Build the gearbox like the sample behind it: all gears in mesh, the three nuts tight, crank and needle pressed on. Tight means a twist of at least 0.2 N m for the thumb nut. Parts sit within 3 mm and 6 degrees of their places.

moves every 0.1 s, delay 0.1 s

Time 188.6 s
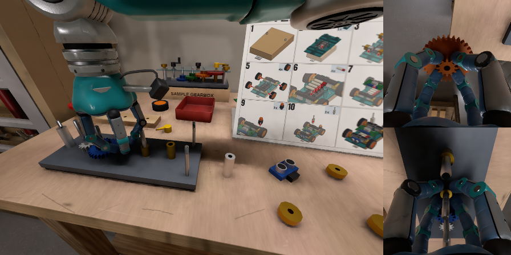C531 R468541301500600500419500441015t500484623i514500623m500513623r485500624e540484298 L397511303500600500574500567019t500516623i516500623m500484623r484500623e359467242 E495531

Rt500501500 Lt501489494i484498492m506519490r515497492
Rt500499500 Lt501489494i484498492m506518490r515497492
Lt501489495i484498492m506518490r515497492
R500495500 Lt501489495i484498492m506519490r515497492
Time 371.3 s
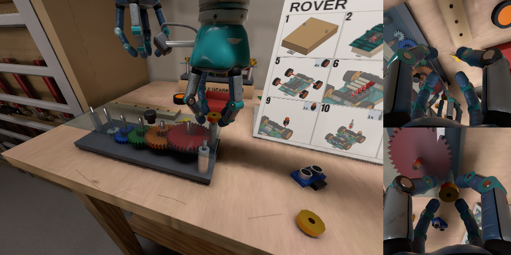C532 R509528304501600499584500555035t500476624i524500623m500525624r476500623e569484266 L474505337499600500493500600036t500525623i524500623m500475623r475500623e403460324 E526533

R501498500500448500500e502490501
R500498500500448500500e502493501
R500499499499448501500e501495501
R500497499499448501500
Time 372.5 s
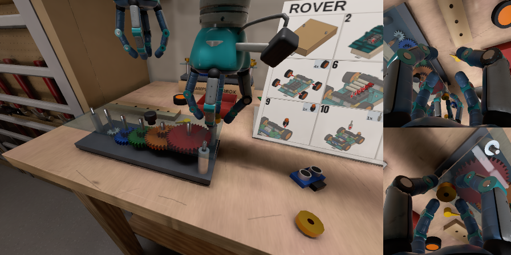C532 R509528304500600499402500522035t500476624i524500623m500525624r476500623e570478267 L474505337499600500493500600036t500525623i524500623m500475623r475500623e403460324 E526533

R500498499500448501500
R499498499499448501500e501494501
R499498499499448500500e500493501
R499498500500449500500e500496500
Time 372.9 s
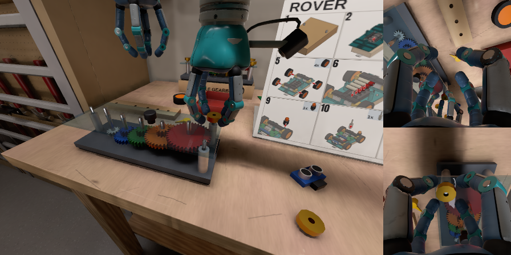C533 R511529304500600498416499446035t500476624i524500623m500525624r476500623e573477268 L476506337499600500493500600036t500525623i524500623m500475623r475500623e405461323 E526533

R499498500500448501500e500497500
R500499499500448501500
R500498499500448501500
R499498499500448501500
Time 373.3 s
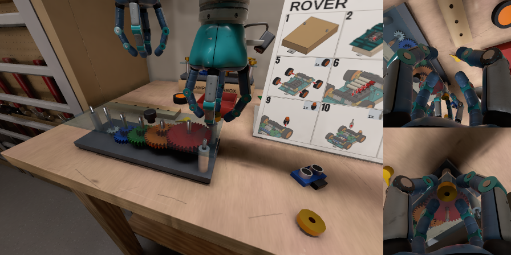C532 R509527304500600499478499403035t500476624i524500623m500525624r476500623e571474268 L474505337499600500493500600036t500525623i524500623m500475623r475500623e403459324 E526533

R499498499500448501500
R499498499500449500500
R500498499500458500500
R500498499500469500500
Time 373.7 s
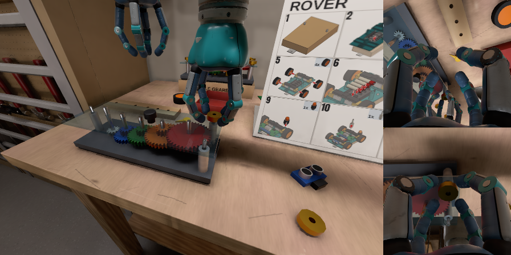C532 R509527304501600499551498414035t500476624i524500623m500525624r476500623e570474268 L474505337499600500493500600036t500525623i524500623m500475623r475500623e403459324 E526533

R500498499500483501500
R500498499500494500500
R500499499500499500500
hold
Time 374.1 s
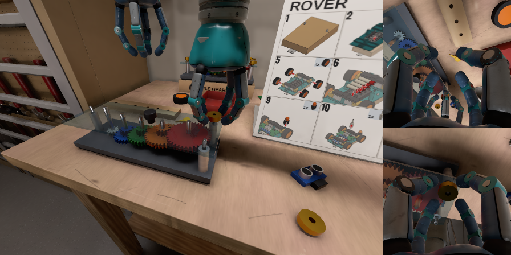C532 R509527304501600498568498427035t500476624i524500623m500525624r476500623e571474268 L474505337499600500493500600036t500525623i524500623m500475623r475500623e403459324 E526533

Rt500505499i496500500m500495499r504500500
Rt500506499i495500500m500494499
Rt500506500i495500500m500494500r505500500
Rt500505500i495500500m500495500r505500500
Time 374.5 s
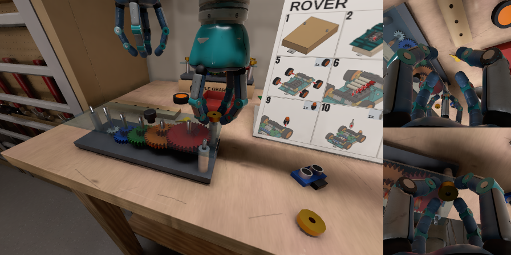C532 R509527304500600498568499427026t500481623i521500623m500521623r479500623e571474268 L474505337499600500493500600036t500525623i524500623m500475623r475500623e403459324 E526533

Rt500505500i497500500m500495500r505500500
R500499499t500500499i500500499m500495500r505500500
Rm500499500r505500500
Rt500502499i497500499m500498499r501500499
R500498500t500510497i488500496m500489495r509500496
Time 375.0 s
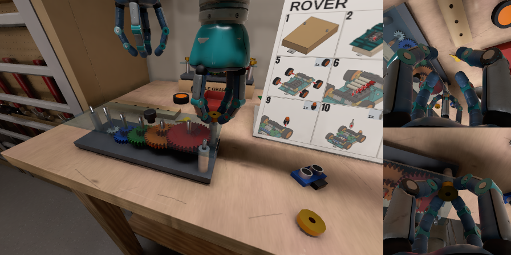C532 R509527304500600499568499427022t500481623i520500623m500517624r484500624e571474268 L474505337499600500493500600036t500525623i524500623m500475623r475500623e403459324 E526533

Rt500514494i481500491m500482490r516500491
Rt500514494i482500491m500481490r517500491
R500498499r517500490
Rt500513493i482500491m500481490
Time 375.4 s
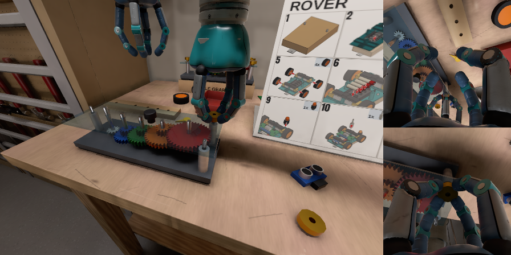C532 R509527304500600498568499427019t500484623i518500623m500516623r485500623e571474268 L474505337499600500493500600036t500525623i524500623m500475623r475500623e403459324 E526533

Rr517500490
R500498499500502500500t500514492i481500490m500481489r518500490
R500498499500511500500m500480489e500496500
R500498499500523499500i480500490
R500498499500535499500t500515492m500479488r519500489
